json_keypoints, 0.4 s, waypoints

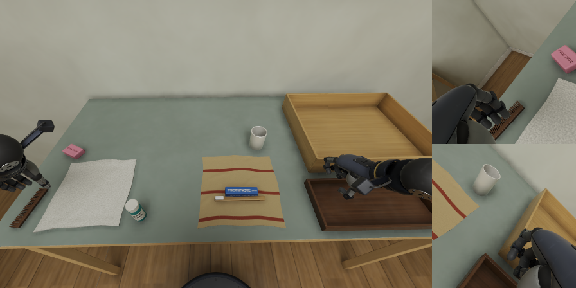R 399 -343 114, 1 0 -100, 98 19 1, 28, tips 16 17 106, 16 77 108, 6 44 74, -10 40 66, -21 39 60. L 397 509 124, 0 -1 -100, -34 -94 0, 43, tips 15 -18 124, 21 -76 125, 4 -76 125, -13 -76 121, -28 -78 109. Base. Head 0 49. Camera 128 0 594, 66 0 -75, 0 -100 0
{"right": {"points": [398.3, -342.2, 233.9, 375.7, -347.2, 113.7, 422.9, -337.9, 114.1], "thumb": [16.2, 17.1, 106.5], "index": [16.4, 76.7, 107.6], "middle": [6.4, 43.8, 74.0], "ring": [-10.1, 40.1, 66.0], "little": [-21.2, 38.9, 59.7]}, "left": {"points": [396.7, 510.1, 244.2, 386.5, 479.6, 124.4, 407.7, 539.0, 124.0], "thumb": [14.6, -17.8, 123.9], "index": [21.4, -75.8, 125.1], "middle": [3.9, -76.0, 125.0], "ring": [-12.9, -76.3, 121.1], "little": [-27.9, -78.4, 109.5]}, "base": [0.0, 0.0, 0.000], "head": [-0.001, 0.850]}

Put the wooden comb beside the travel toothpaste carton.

{"right": {"points": [398.6, -342.4, 233.7, 375.9, -347.5, 113.5, 423.3, -338.1, 113.9], "thumb": [15.6, 16.7, 106.4], "index": [16.2, 76.3, 107.3], "middle": [6.3, 43.8, 74.1], "ring": [-10.2, 40.2, 65.6], "little": [-21.7, 39.6, 58.9]}, "left": {"points": [376.8, 598.8, 205.6, 373.7, 567.1, 85.6, 379.9, 630.2, 85.6], "thumb": [14.7, -17.9, 123.9], "index": [21.4, -75.5, 125.1], "middle": [4.0, -75.6, 124.9], "ring": [-12.8, -75.9, 121.6], "little": [-27.9, -78.6, 109.4]}, "base": [0.0, 0.0, 0.001]}
